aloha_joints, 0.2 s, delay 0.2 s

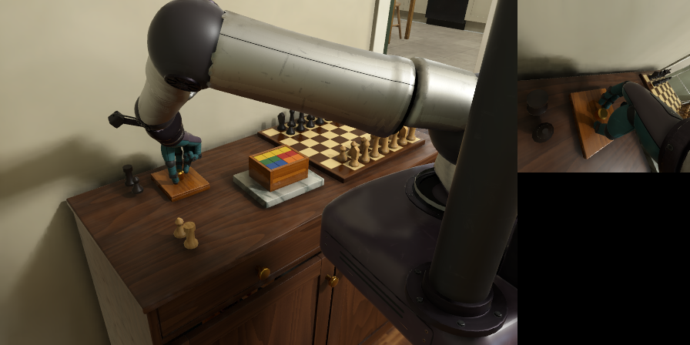R joints -60 75 -52 76 22 32 64, 640 225 31, 0 0 -100, 79 -61 0, 35, tips 15 22 124, 24 72 125, 7 71 125, -10 40 66, -22 39 59. Torso joints 680. Base. Camera -211 449 537, 77 -39 -51, -46 -89 -1
[-1.055, 1.302, -0.901, 1.332, 0.392, 0.566, 1.121, 0.37, 0.015, 0.022, 0.124, 0.024, 0.072, 0.125, 0.007, 0.071, 0.125, -0.010, 0.040, 0.066, -0.022, 0.039, 0.059, 0.680, 0.000, 0.000, 0.000]

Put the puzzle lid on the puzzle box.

[-1.054, 1.303, -0.901, 1.332, 0.393, 0.566, 1.121, 0.24, 0.015, 0.027, 0.124, 0.024, 0.065, 0.125, 0.006, 0.064, 0.125, -0.010, 0.040, 0.066, -0.021, 0.039, 0.059, 0.680, 0.000, 0.000, 0.000]
